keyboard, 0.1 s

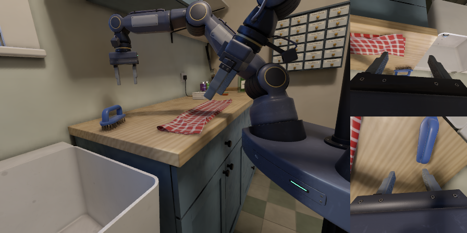R -209 -4 712, -2 100 0, -100 -2 -9, 60. L 103 41 419, -50 82 28, -50 -1 -87, 89. Camera 1095, -2 23 97, 100 8 0

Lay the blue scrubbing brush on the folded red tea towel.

R> a15 f7 s10 e2
